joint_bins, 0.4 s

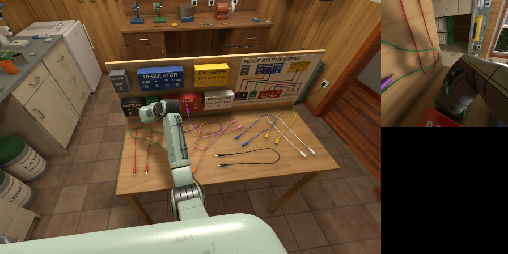R joints -96 36 82 27 -74 -102, -73 743 112, 12 75 -65, -98 0 -18, 0, tips 22 42 129, 24 69 130, 8 53 90, -14 49 80. Torso joints 624. Base. Head 83 48. Camera 39 79 742, 8 66 -74, 99 -12 0

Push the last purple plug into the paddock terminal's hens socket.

127 109 165 125 113 142 26 128 126 127 128 130 128 128 128 128 128 128 128 128 128 128 128 128 128
